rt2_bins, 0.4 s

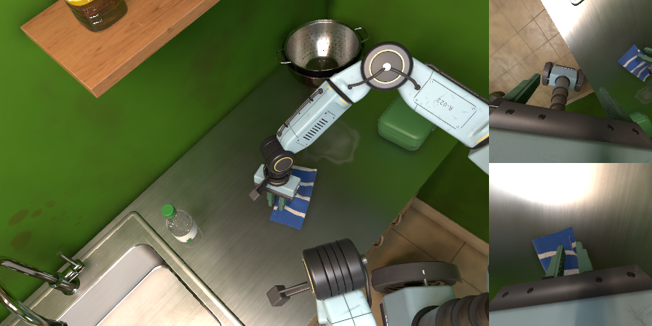R 518 -300 953, 10 18 -98, 88 -47 0, 22. L 422 -8 1187, 0 0 -100, 0 -100 0, 110. Camera 461 116 1910, 13 -50 -86, -99 1 -16

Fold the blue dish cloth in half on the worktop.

0 130 133 125 130 127 128 204 128 128 128 128 128 128 0
